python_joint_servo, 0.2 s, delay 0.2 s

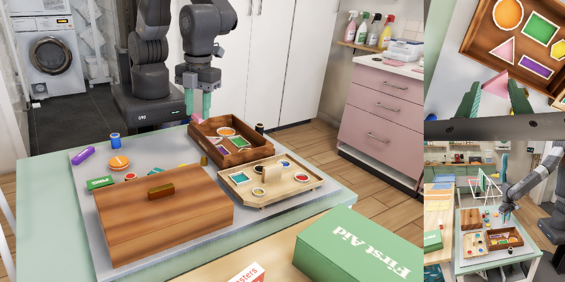R joints -9 32 93 -1 55 66, 516 2 115, 0 -1 -100, 83 55 -1, 39. Torso joints 455. Base. Camera 1202 -292 435, -79 39 -48, 43 90 2
arm.servo_j([-0.151, 0.558, 1.627, -0.010, 0.958, 1.145])
arm.gripper.move(0.039)
torso.move(0.455)
base.move(0.000, 0.000, 0.000)

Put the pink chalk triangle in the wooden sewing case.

arm.servo_j([-0.238, 0.604, 1.661, -0.004, 0.872, 1.272])
arm.gripper.move(0.033)
